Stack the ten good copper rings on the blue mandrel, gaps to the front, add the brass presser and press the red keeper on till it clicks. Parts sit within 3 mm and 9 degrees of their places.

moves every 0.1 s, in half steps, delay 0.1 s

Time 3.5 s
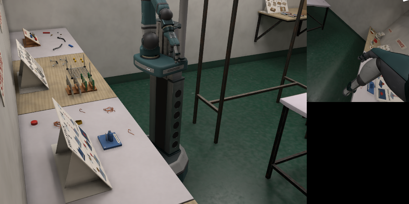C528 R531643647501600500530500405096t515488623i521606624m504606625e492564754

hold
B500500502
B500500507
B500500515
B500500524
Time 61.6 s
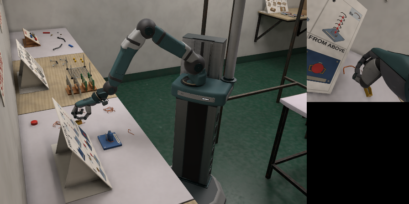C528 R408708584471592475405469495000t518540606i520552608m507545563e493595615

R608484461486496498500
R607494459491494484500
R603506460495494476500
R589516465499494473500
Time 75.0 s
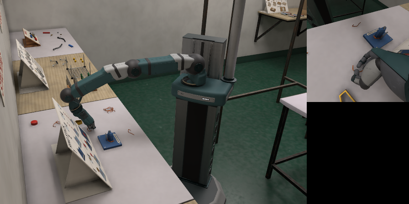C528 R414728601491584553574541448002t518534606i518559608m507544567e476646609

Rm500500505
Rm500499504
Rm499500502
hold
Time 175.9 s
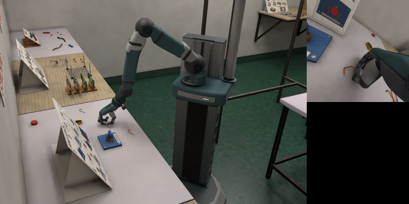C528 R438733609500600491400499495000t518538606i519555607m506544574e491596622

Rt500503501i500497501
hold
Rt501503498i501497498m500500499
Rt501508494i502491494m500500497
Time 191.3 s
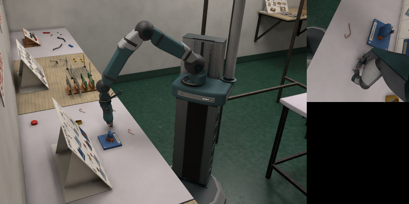C528 R444726611502579561506561421002t518534606i519557608m507545563e491598615

Rm500500506
Rm500500505
Rm500499504
hold
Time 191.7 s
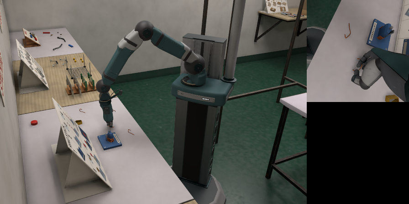C528 R444726611502579561506561421003t517534606i519560608m507544572e491598615

hold
R500490500m500500501
R500482500
R500472500500504500500
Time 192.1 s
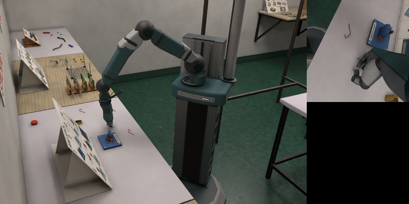C528 R444725611502579561506561421003t518534606i519560608m507543574e491598615

R498468501500510503500
R496474501498526511500
R496486501496540518500
R494498502492554523500
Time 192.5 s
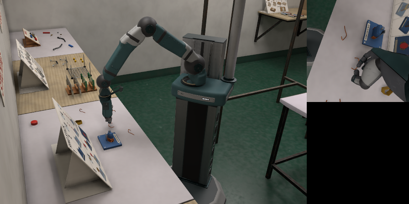C528 R444720611506580560493560420003t518534606i519560608m507543574e494593617

R494504502489564526500
R492506503485568526500
R495508504482568526500
R495508504479568526500
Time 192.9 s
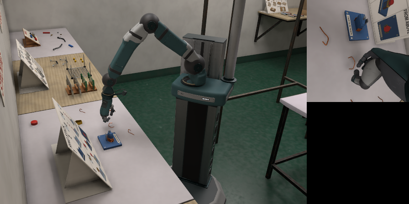C528 R443721611516586548448548430003t518534606i519560608m507543574e497590619

R495508504477568525500
R495510504474566525500
R495510504471566525500
R497510502467564525500
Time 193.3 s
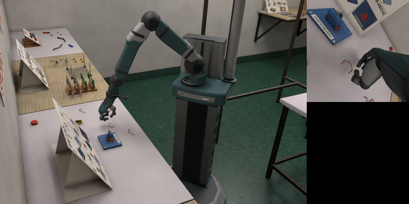C528 R442723611517596523413526457003t518534606i519560608m507543574e498588622

R497510502465560524500
R498514504468552521500
R498518504470542517500
R500526503480528513500
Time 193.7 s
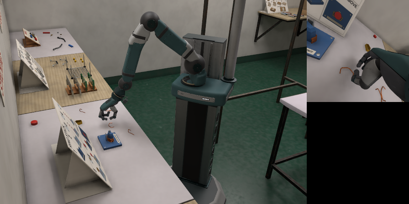C528 R441725610505600495400505493003t518534606i519560608m507543574e497589623

R500530500488516507500
R500522500
R498508501498502501500
hold
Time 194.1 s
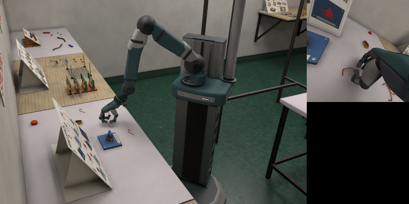C528 R440730610500599487400500503003t518534606i519560608m507543574e493593623

hold
hold
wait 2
R503508500
R503516500
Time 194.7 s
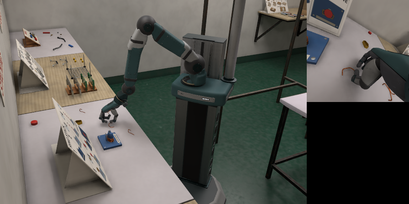C528 R440730610500599487400500503003t518534606i519560608m507543574e493594623

R501518502
R500514500
R500508500
Ri499500500
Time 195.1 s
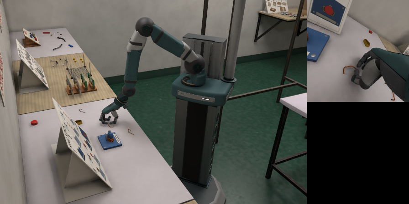C528 R440733610499599487400500503002t518534606i519560607m507543574e491596623

Rt500504501i500496501
hold
Ri500496501
Ri500495500
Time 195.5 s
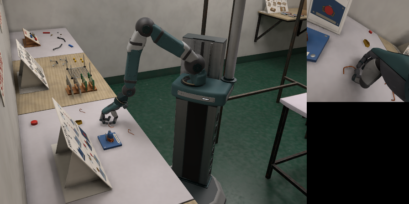C528 R440733610499599487400500503000t518538606i519557608m507543574e491596623

Rt500501500i500495500
hold
Rt500500499i500498499
Rt501506496i502493496m500500497
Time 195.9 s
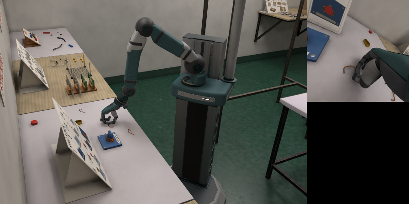C528 R440733610499599487400500503000t518539606i519553607m507543574e491596623

Rt502512493i503489493
Rt502513493i502488493m500500497
Rm500500497
Rm500500497
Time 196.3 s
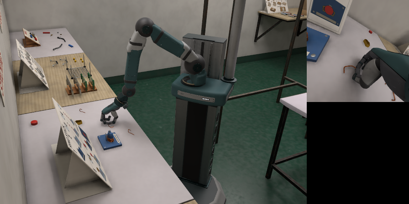C528 R440733610499599487400500503000t518539605i519552607m507543571e491596623

Ri503488492m500500497
R503504500m500500497
R503498500t501511493i502489493m500500497
R503490500t501511494i502490494m500500497
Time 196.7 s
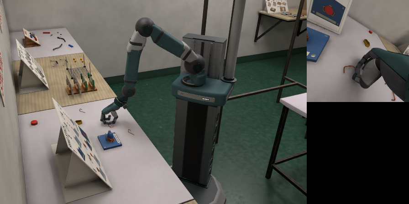C528 R440733610499599487400500503000t518539605i519552607m507543567e491596623

R500480500t501509495i502492495m500500497
R500468500t501505498i501495497
R501454494498500501500t501503498i501496498m500501498
R502444483497498502500
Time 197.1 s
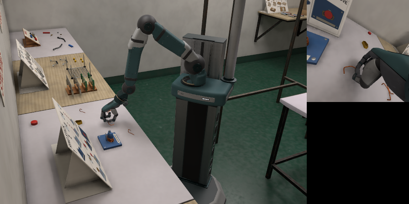C528 R440728610499599487400500503000t518539606i519552607m507543564e493593624

R506444455494496505500m500501499
R507448427490492507500i500497498
R508458408487490510500
R510464400486490511500
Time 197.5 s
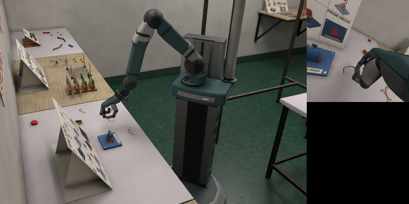C528 R441717600496598482400496500000t518538606i519551607m507545563e501585621

R510468397484490509500t501505498i501496498
R511470399483490508500t501506497i501495497
R511480409485492506500t501507496i501494496
R509494426486494505500t501508496i501493495
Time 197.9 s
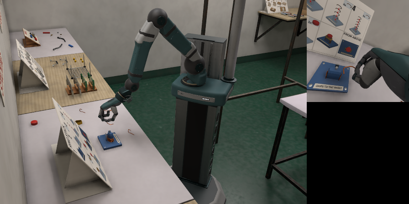C528 R443710579491595471401489494000t518539606i519552607m507545563e506583613

R505512454491496504500t501509495i502492494
R503526478t501508496i502493495
R503522490t501504498i501496497
Rt501503498i501497498
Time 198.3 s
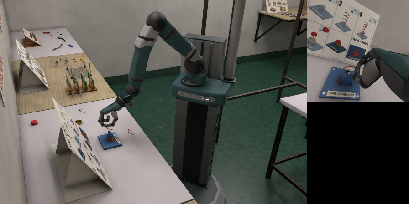C528 R444713571490594466401486492000t518539606i519552607m507545563e505586608

R502500499
hold
hold
hold
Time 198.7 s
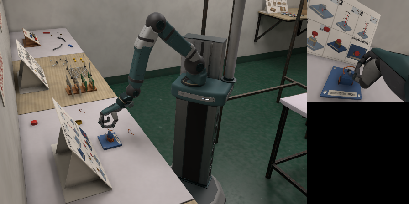C528 R444713571490593466401486492000t518539606i520552607m507545563e504586607

hold
R501510502494508492500
R502520503490514487500
R501522502492512489500
R500516500
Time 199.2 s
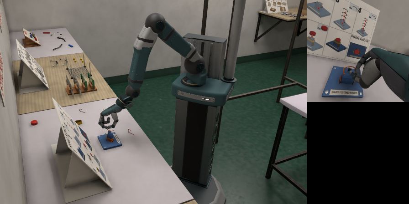C528 R444715571492593463400490497000t518539606i520552607m507545563e503587607

R500510500
hold
hold
hold
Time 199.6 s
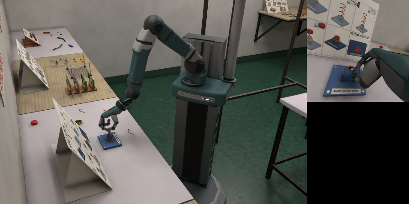C528 R444718571493592462400492500000t518539606i520552607m507545563e502589606

Rt500502499i500498499
Rt499500500i500499500
Rt500498500i500502500
Rt500495500i500505500
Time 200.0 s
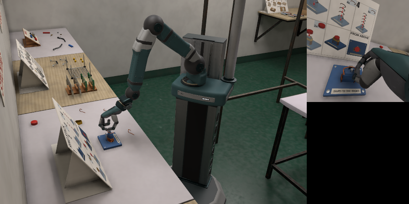C528 R444718571493592462400492500000t518538606i520552608m507545563e502589606

Rt500489500i499513500m500499503
Rt499486501i498518500m500499506
Rt499490502i498514500m500500507
Rt499494501m500500506
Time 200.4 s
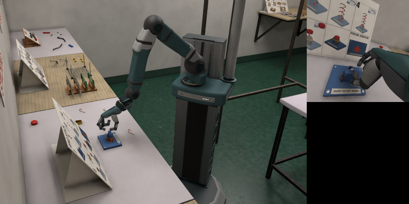C528 R444718571493592462400492500014t517526606i518567608m507544567e502589606

Ri499502500m499500505
Rm499500504
hold
hold
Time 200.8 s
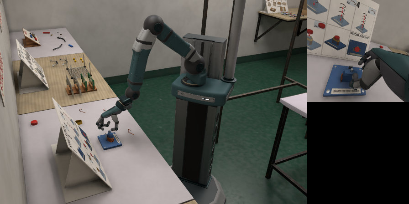C528 R444718571493592462400492500020t517523607i517571607m506544574e502589606

R500494500
R500486500t501506499i501494500
R500480500t501507500i500497500
R500476500t500506498i500495498m500500499
R500470503t500507500i500495500m500500501
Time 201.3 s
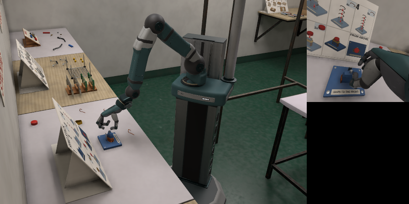C528 R444715571493592462400492500014t517527606i518567608m506544574e503587607

R498468511500500503500
R497470532500502510500t500500501i500496501
R495478554499506518500t500499500i500496500
R491486577499508526500t500501500
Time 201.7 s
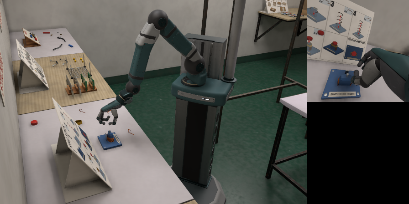C528 R444709574490592462401489500006t517533607i518563608m506544574e507583610

R489494591503512530500t500501500i500499500
R487502602506514528500t501505497i501494497m500500498
R487510605508516521500t500501500i500499500m501500500
R486516608512516513500t500502499i500497499m500500499
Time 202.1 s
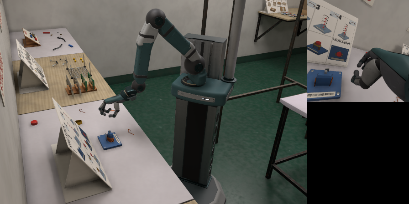C528 R441707591470589465405471507003t517534606i518560607m506544574e503584617

R486522608515516504500t500498501i500502501m500500501
R484526608516516495500t500499501i500501501
R482530606516516488500
R485534599516514478500
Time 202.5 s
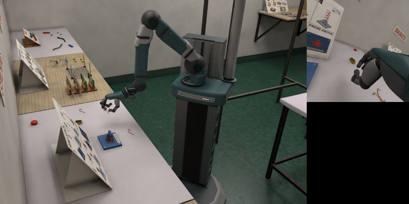C528 R438711613463590477407466514003t518534606i518559607m506543574e498587626

R486538594513512470500
R486538588510512467500
R487538582509510466500
R490536573507506470500
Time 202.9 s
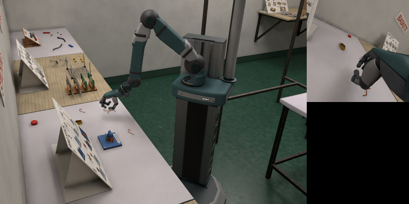C528 R436719632479597488404482521003t518534607i518560608m506543574e497589635

R492536559505506476500
R495536539504504485500
R497534522501502492500
R500520510
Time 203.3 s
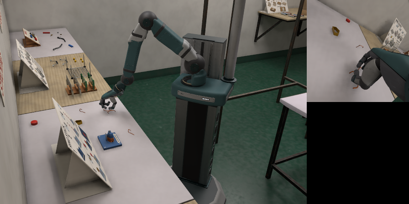C528 R435727644496600491403499524003t518534607i518560608m506543574e494592641

hold
R501500502
hold
hold
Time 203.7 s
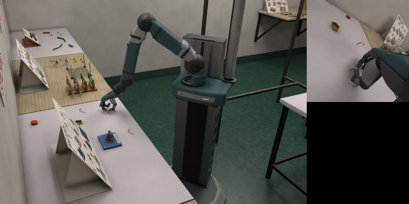C528 R435730645498600492403500525003t518534607i518560608m506543574e492594642

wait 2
R500508500
R500516500
R500518500
R500514500
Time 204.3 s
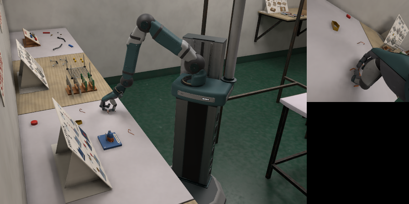C528 R435732645498600492403500525003t518534607i518560608m506543574e491596642

R500508500
hold
hold
R500506500t500505501i500496501
hold
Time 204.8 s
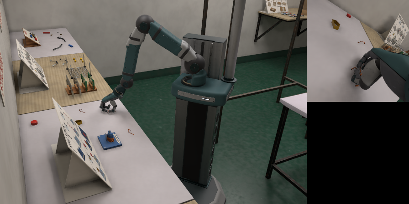C528 R435733645497600492403499525003t518534606i519559607m506543574e490597642

Ri500495500
Rt500502500i501495500
hold
Rt500496500i500500501
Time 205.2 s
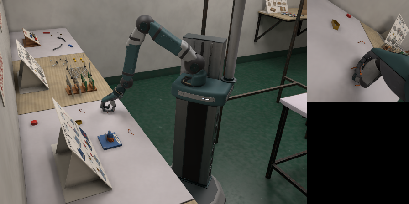C528 R434733645497600492403499525000t518539606i519555607m506543574e490597642

Rt501503498i501495498m500500499
Rt501509495i501490495m500500497
Rt501514492i502487492
Rm500500497
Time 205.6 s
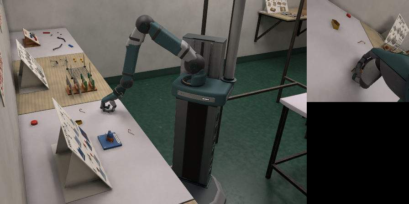C528 R434733645497600492403499525000t518539605i520552607m506543573e490597642

Rt502514492m500500497
Ri502487492m500500497
Rm500500497
R501502502t502513493i502488492m500500497
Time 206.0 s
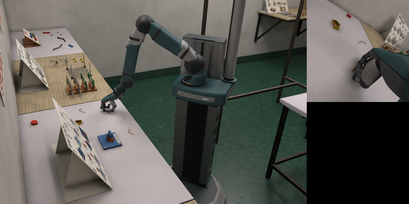C528 R434733645497600492403499525000t518539605i520552607m506544569e490597642

R501496502t502512494i502489493m500500497
R500486500m500500497
R500472497502498499500t502511494i502490493m500500497
R502468483505490496500t502510494m500501498
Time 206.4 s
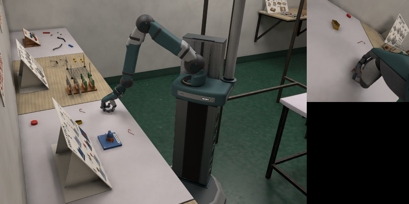C528 R435732645497600492403500525000t518539606i520552608m506544565e491596642

R504472459510476493500
R506482435514464492500m500501499
R507492417518454491500
R509498406520446490500
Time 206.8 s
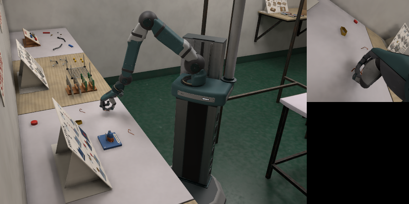C528 R435726638502600498401502510000t517539606i519552608m506545563e495591638

R509500403521444492500
R511500402521444492500
R514500402520444493500
R513502408518446494500
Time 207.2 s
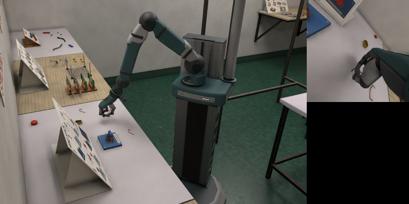C528 R438726620506599515405510472000t518539606i519552608m506545563e496590627

R511504419516454495500
R507508437512464496500
R506514455508474497500
R507514472504486499500
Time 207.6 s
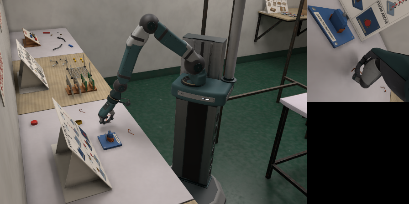C528 R439727605502596528419518444000t518539606i519552608m506545563e496591618

R505508486502494499500
R502502496
hold
hold
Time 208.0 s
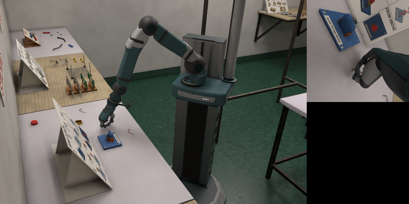C528 R440729601501595531424521439000t518539606i519552608m506545563e496592616

R500510500497504502500
R500518500495506504500
R501518502
R500512500498502501500t501507496i502493495
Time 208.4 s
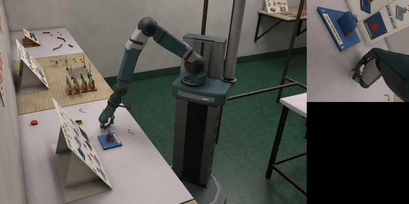C528 R440731601501596529422518440000t518539606i519552608m506545563e494593615

Rt500502499i500497499
Rt500499500i499501500
R501504502t499497500i497503500
Rt500495500i499506500
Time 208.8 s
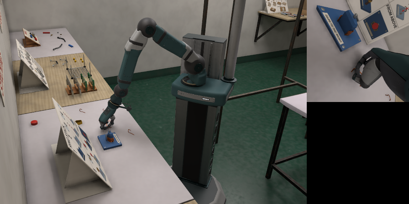C528 R440732601500596528421518441000t518538606i520552608m506545563e494594615

Rt500494501i498510501m500499505
Rt500498500i498510501m500499506
Ri498508501m500500507
Ri499506502
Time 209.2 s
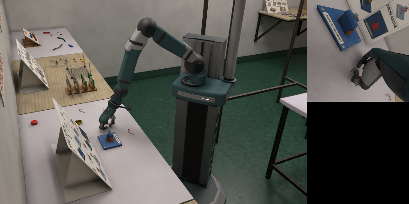C528 R440732601500596529421518441003t517534607i518560607m506544568e494594615

Rm500501503
Rm500500502
Ri499503502m500500502
Rm500500502
Ri499502502m500500502
R498494501
R498484501i499502503
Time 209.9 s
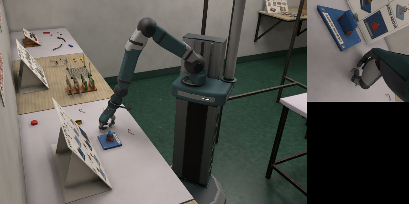C528 R440732601500596528421518441004t517534606i518561607m506544573e494594615

R500474503499504498500i500499501m500499501
R501468504497508500500i500497499
R499472508491518502500
R497480512487528502500i500498499
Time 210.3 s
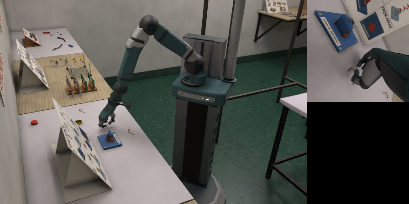C528 R440727602501596527420517443003t517534606i518562609m506543574e496591616

R496490515481536502500
R496498518477542502500
R496502521475546504500
R498504521474546505500
